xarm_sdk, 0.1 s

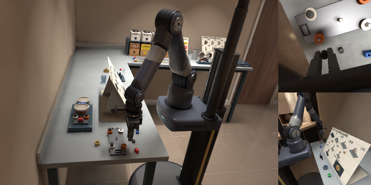R 378 223 68, 0 0 -100, 0 -100 0, 15. Base. Camera 554 989 676, -22 -88 -43, -98 19 11
arm.set_servo_cartesian([378.3, 222.9, 68.2, 180.0, 0.1, 0.2])
arm.set_gripper_position(117)
base.move(0.0, 0.0, 0.0)

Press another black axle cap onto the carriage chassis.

arm.set_servo_cartesian([399.8, 227.4, 65.5, 179.9, 0.0, 0.2])
arm.set_gripper_position(0)
base.move(0.1, -0.1, 0.0)
